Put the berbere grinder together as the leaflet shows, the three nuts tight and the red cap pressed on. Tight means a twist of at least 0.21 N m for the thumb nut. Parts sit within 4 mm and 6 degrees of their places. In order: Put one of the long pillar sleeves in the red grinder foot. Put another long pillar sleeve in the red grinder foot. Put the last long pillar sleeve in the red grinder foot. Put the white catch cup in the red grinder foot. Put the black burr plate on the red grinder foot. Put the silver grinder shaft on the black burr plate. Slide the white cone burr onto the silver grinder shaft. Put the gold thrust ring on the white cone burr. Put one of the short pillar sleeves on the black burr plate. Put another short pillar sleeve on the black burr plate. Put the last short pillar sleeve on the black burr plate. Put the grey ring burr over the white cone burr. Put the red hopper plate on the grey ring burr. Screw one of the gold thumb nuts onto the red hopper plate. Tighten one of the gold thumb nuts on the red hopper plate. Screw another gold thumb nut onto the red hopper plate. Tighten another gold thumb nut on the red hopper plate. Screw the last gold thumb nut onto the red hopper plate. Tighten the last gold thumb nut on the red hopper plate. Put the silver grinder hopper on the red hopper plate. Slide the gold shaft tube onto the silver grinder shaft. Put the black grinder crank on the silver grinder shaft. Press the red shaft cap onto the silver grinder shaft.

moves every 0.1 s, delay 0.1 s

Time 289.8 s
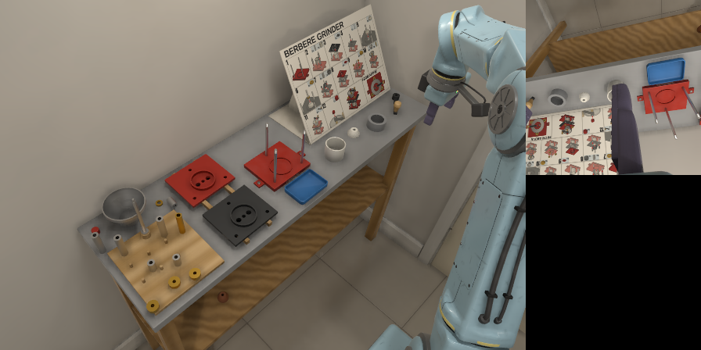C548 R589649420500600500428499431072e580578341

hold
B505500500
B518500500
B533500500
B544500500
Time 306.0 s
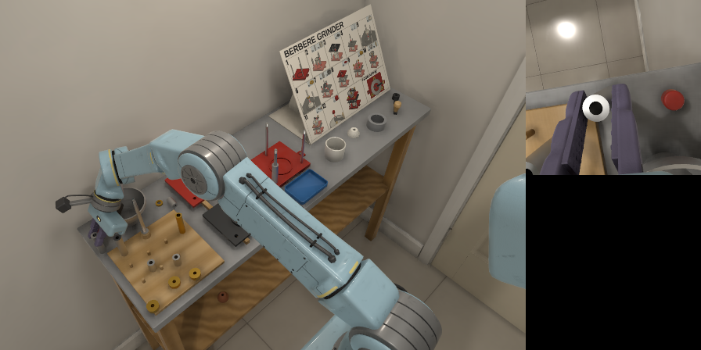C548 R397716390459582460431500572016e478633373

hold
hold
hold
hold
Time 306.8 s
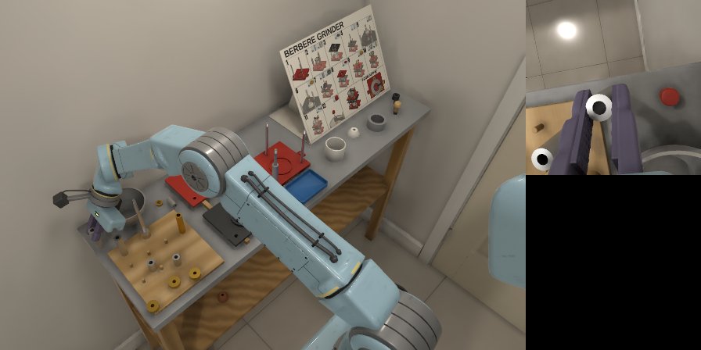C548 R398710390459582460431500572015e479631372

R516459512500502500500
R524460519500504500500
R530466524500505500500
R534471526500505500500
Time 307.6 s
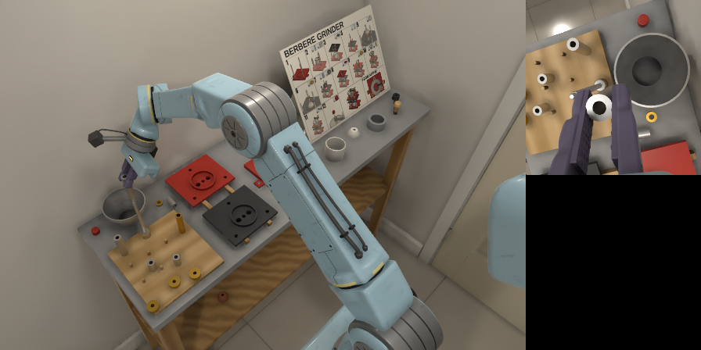C548 R422683409454582466440499580015e498609374

R540488531500506500500
R540489531500506499500
R541490533500506499500
R541492533500506500500
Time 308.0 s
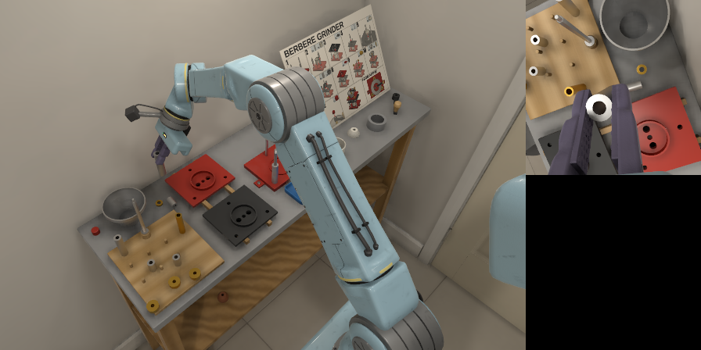C548 R439678423451582470448500585015e508604377

R541494532500506500500
R542495533500506500500
R541496532500506500500e524502514
R541497532500506500500
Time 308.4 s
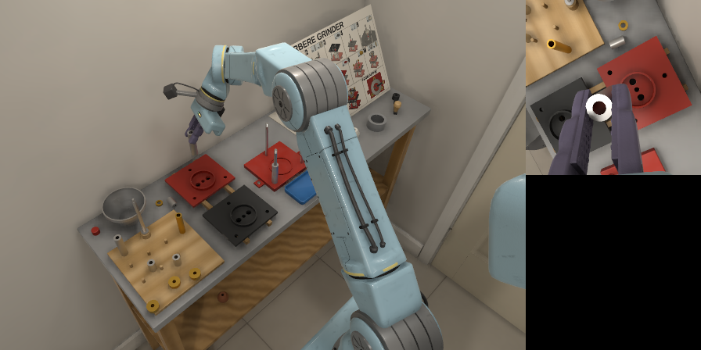C548 R457675437449582475456500590015e518602382

R541498532500506500500
R541498533500506500500
R541500532500506500500
R542501532500506500500
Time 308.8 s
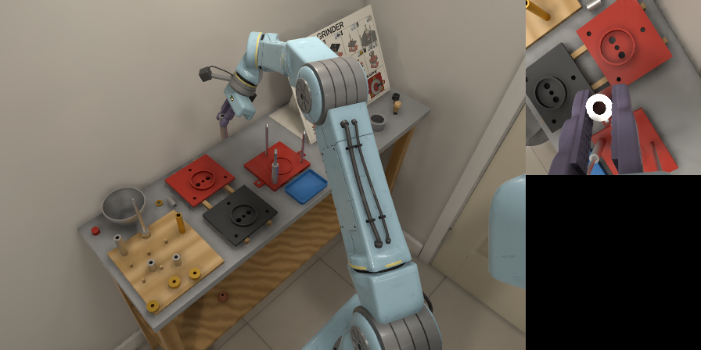C548 R475674452447582480464500593015e527605388

R542502533500506500500
R541503533500506500500
R536505529500506500500
R532507525500505500500
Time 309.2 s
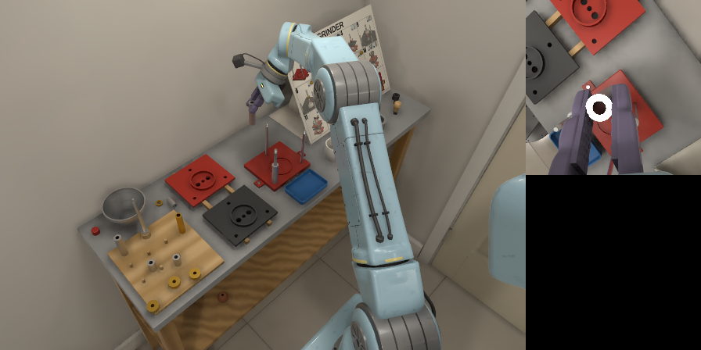C548 R493675466445582484473500596015e536611395

R520510516500503500500
R509512507
R502508502
R501503501
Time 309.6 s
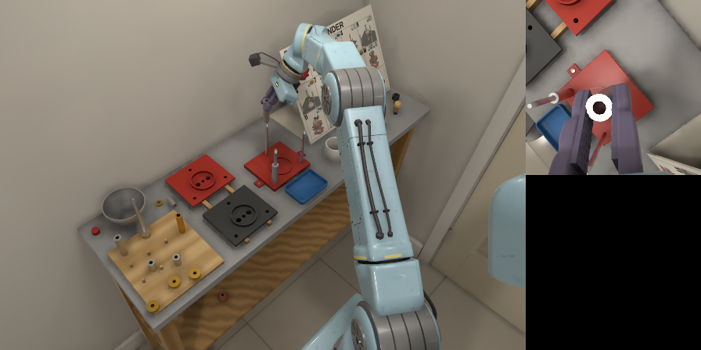C548 R501680472444582486476500597015e540617400

hold
hold
R500502500
R501504499
R500504499
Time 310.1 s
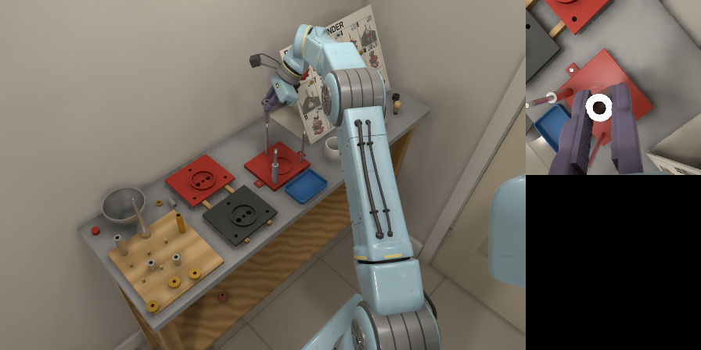C548 R501680472445582486476500597015e540617400

R500503500
R500503500
R500503500
hold
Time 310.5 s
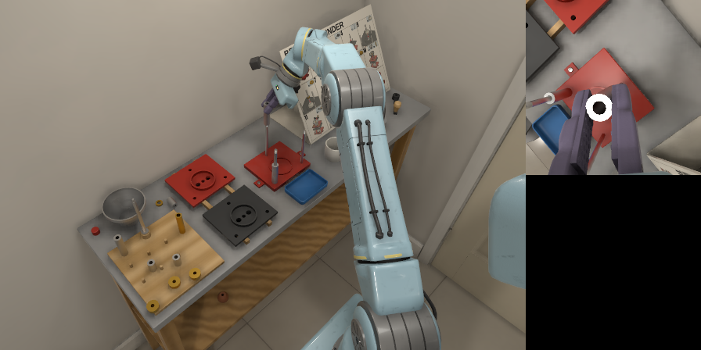C548 R501682472444582486476500597015e540618400

hold
hold
R500509500
R500519500
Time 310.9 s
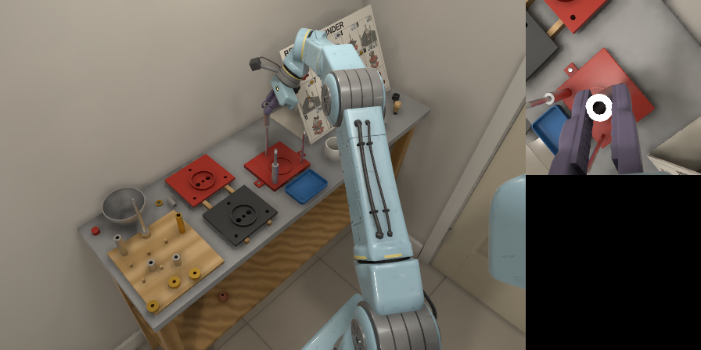C548 R501682472444582486476500597015e540618401

R500530500
R500536500
R500540500
R500540500
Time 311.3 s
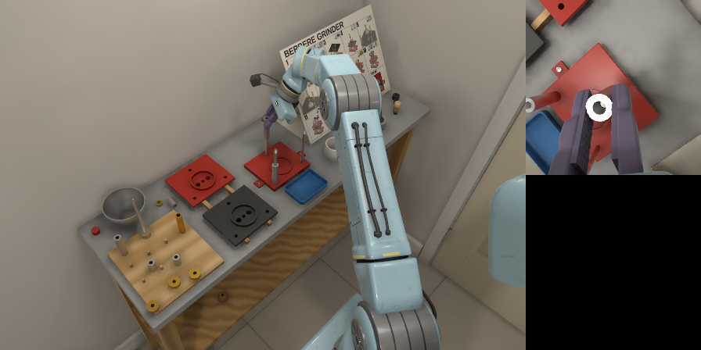C548 R501696472445582486476500597015e540622403

R500535500
R500529500
R500521500
R500514500500501501514
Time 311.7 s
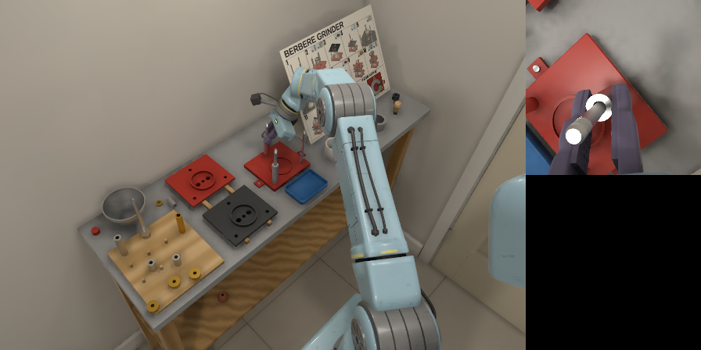C548 R501711471445582486476500597015e540630407

R500506500500500501508
R500501500500500500500
hold
hold
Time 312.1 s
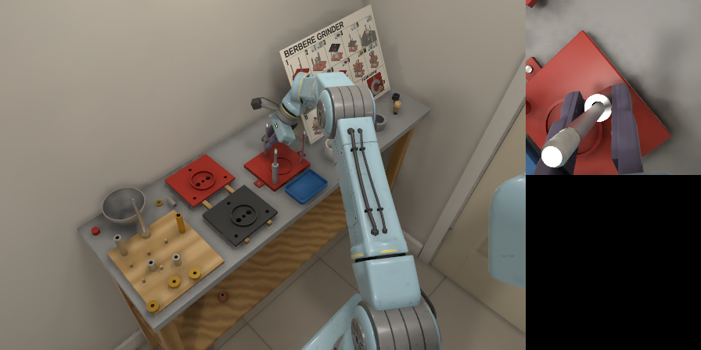C548 R501713471444582487477500597023e540632407

hold
R500492501
R500482502
R500470502
R499463500
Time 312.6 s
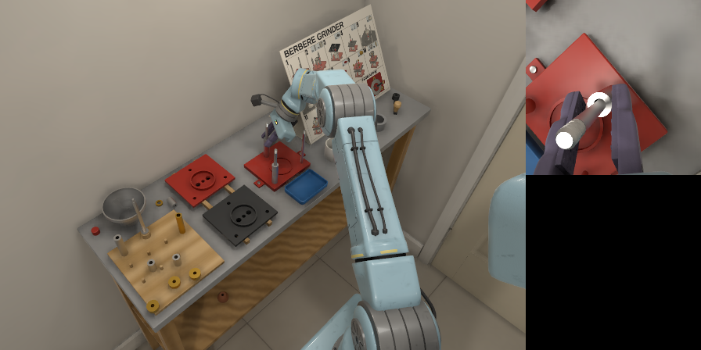C548 R501709472444582487477500597023e540630407

R499458494
R498462486
R495475473499501502500
R491482457498502504500
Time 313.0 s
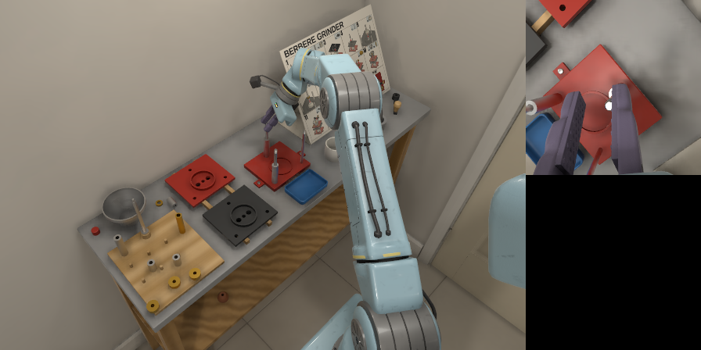C548 R501694470444582488477499597023e539620402

R501495494501500500500
hold
hold
hold
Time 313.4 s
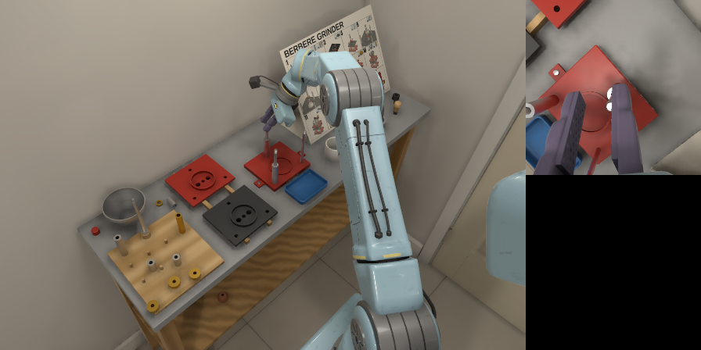C548 R500694470444583492479495598023e539617400

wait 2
R500496494
R500496495
R500497496
R500497497
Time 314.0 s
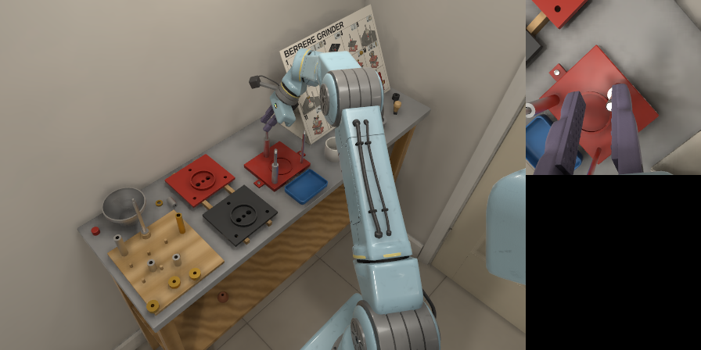C548 R500694470444583491479496598023e539618400

R500498498
R500498499
R500499499499500500503
R500496502
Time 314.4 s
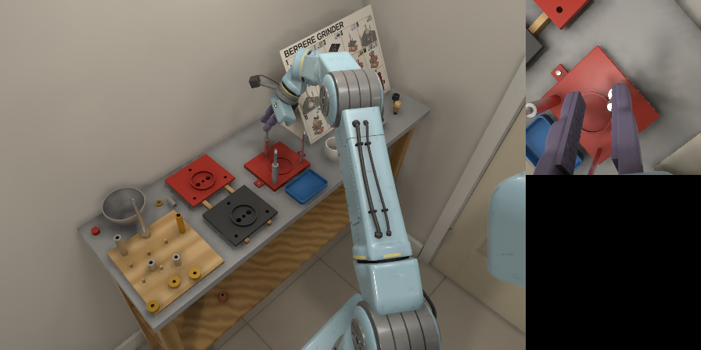C548 R500693470444582490479497598023e539618401

R499492504
R499487503
R500485502
R500490501
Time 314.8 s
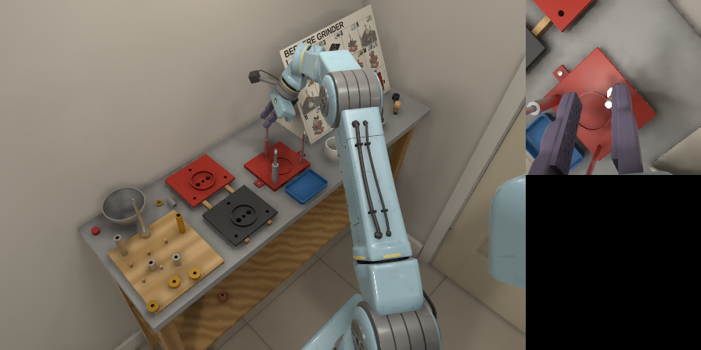C548 R500690471444582490479497598026e539618401

R500496500
hold
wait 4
R500500501
hold
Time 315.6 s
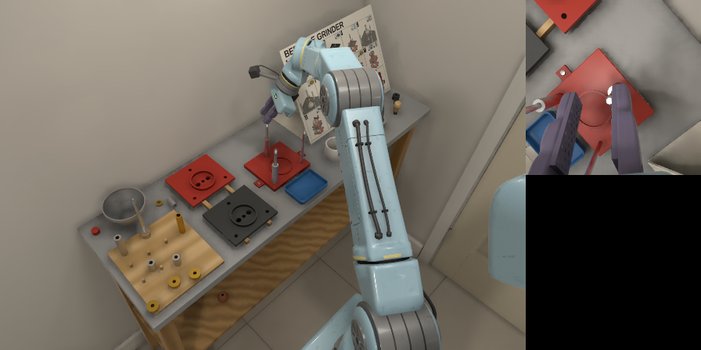C548 R500687471444582490479497598026e539617400

hold
hold
R499497491500500501500
R497495481
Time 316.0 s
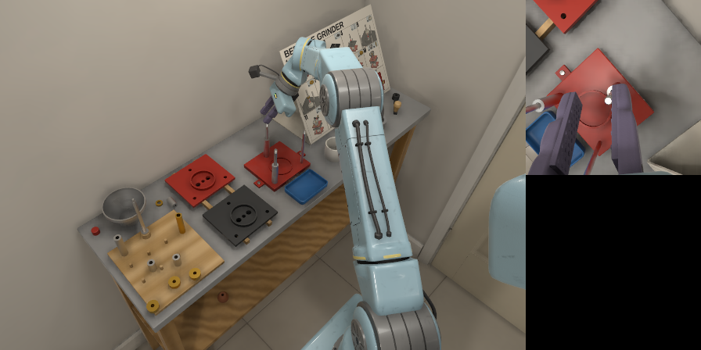C548 R500687471444582490479497598026e539618400

R494495469499501502500
R490499460499502503500
R487500454499503503500
R483501450499502503500
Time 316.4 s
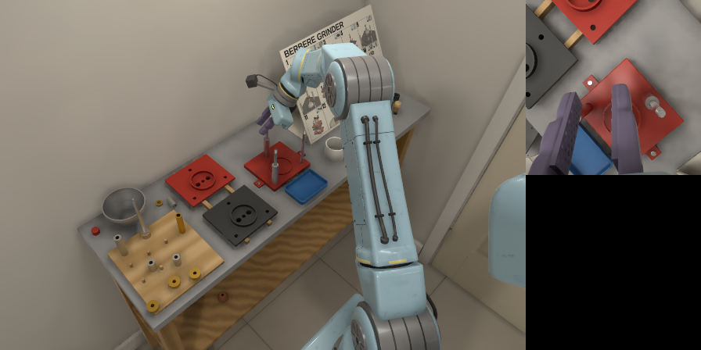C548 R497686457441580491481497598026e540606393

R480503450499502504500
R478504452498503504500
R475504453498503504500
R472504454499502504500
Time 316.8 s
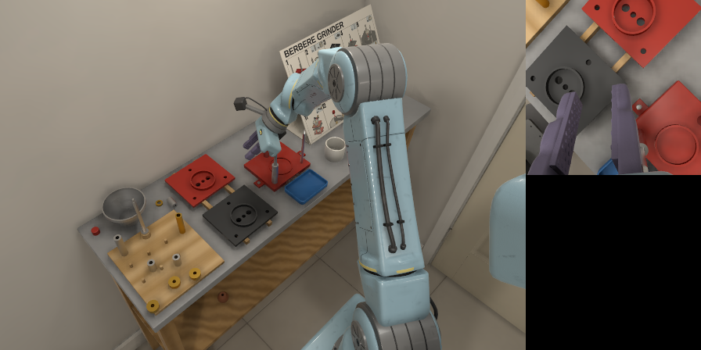C548 R488687435436576492486498599026e539595382

R470505457499502504500
R467505459499503504500
R464506461499503504500
R462507463499503504500
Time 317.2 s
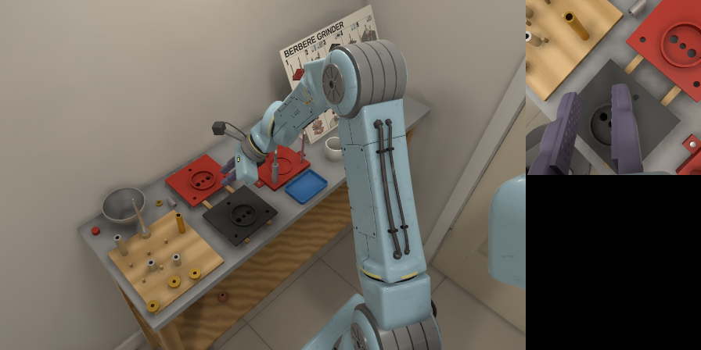C548 R474689416431572494490498600026e536590374

R461507467499503505500
R458507468499502505500e486505501
R456507471499502504500
R454508474499503504500
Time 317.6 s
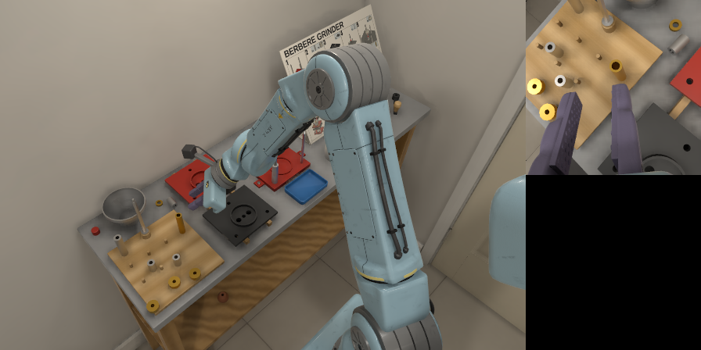C548 R456693401426567496494499600026e529590373

R453508477500503505500
R451509481500503505500
R449509485500503505500
R450509488500503504500
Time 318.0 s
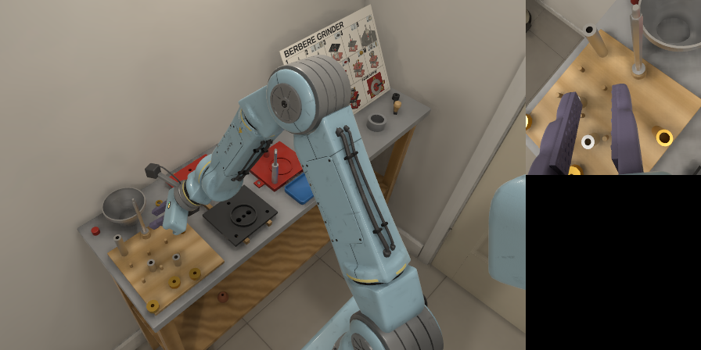C548 R435697392422562499499500600026e516595372

R455509492500502504500
R459509496500502504500
R470508500
R481507501500501501500
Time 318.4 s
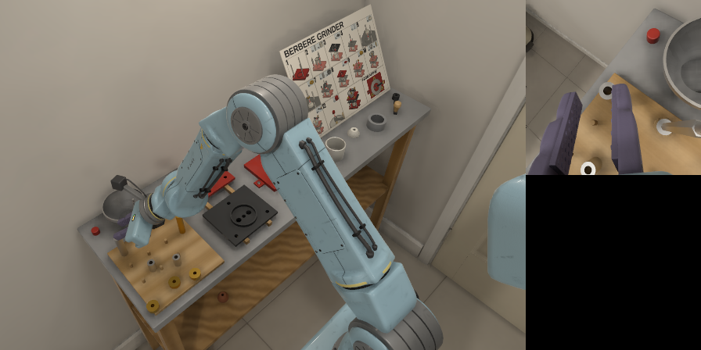C548 R416701388419558501502500600026e502603370

R492504501500501501500
hold
hold
R500500501
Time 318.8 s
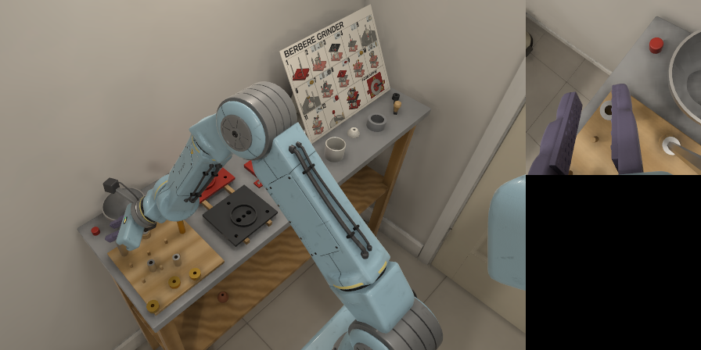C548 R413703388418558502503500600026e498605370

R499501501
R500507502
R500514502
R499519501
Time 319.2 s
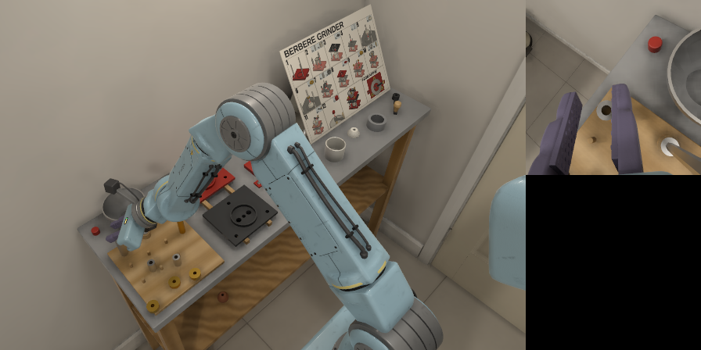C548 R413705389418558502502500600026e497606370

R499520500
R500518499501500500500
R500512498
R501506499
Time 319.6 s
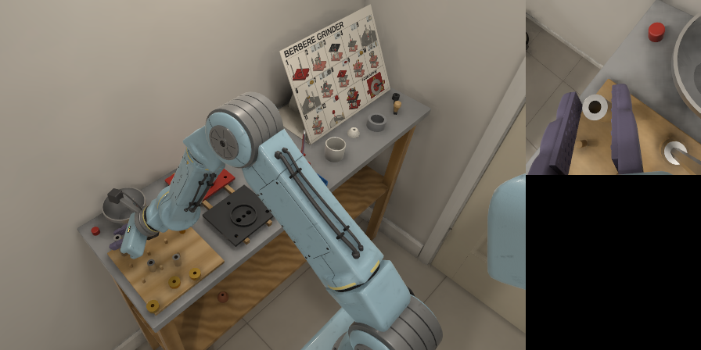C548 R413713389418558502502499600026e493612372

hold
R500500500
R500500499500500500473
hold
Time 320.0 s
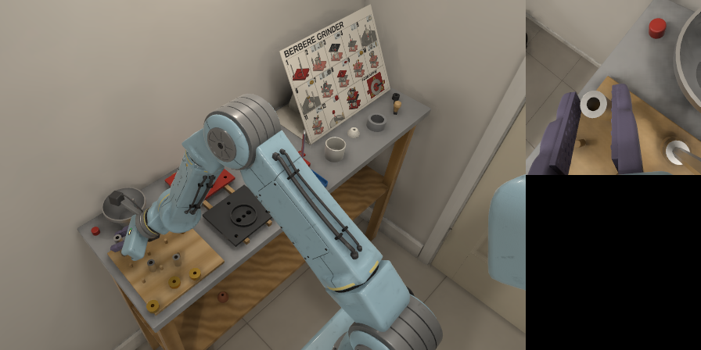C548 R413713389418558502502499600026e492613372

R500500500
hold
hold
hold
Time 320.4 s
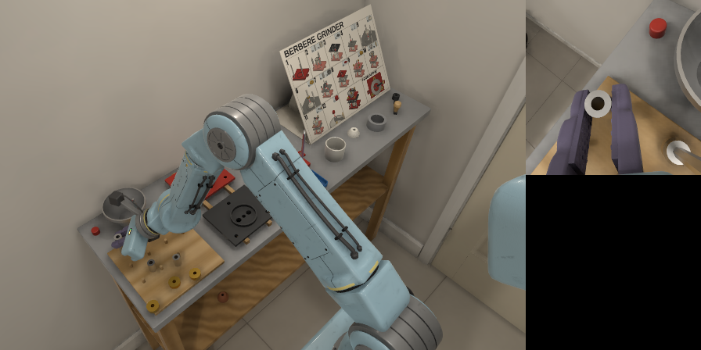C548 R413713388418558502502499600016e492613372

hold
hold
R500490500e507494501
R502481500
R517478500
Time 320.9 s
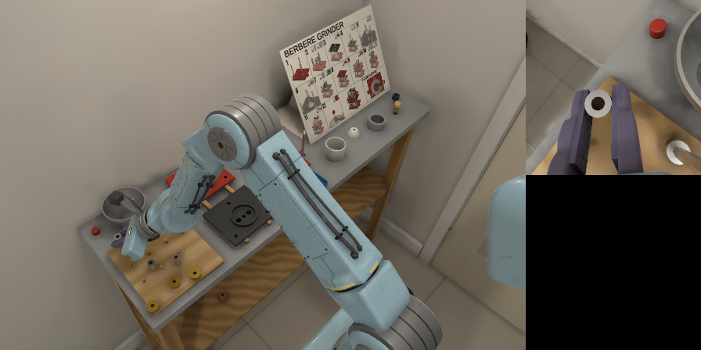C548 R413712388418558502502499600016e493612372

R533480499
R544482501
R549485504
R551487507
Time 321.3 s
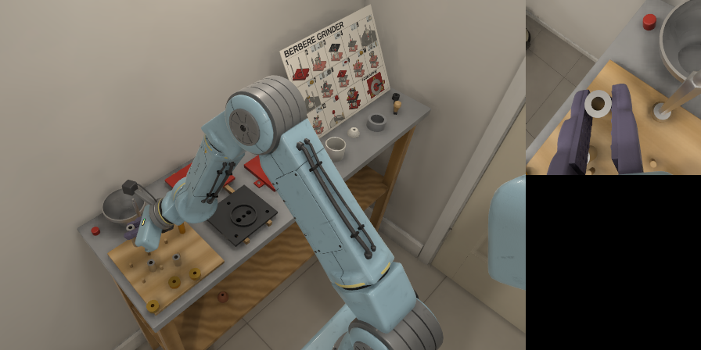C548 R428702389418558503503499600016e506599371

R552487509
R552487511e539483504
R551487514e540485504
R551487517e539487502
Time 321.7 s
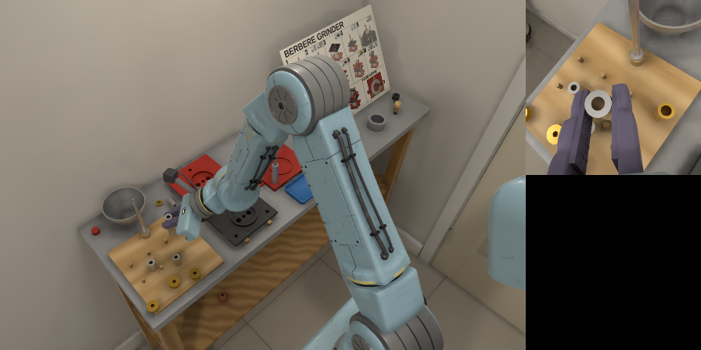C548 R447697392418558503503499600016e518593371

R548488519e535489501
R547488521e533491500
R547488523e532492499
R546488526e530494500
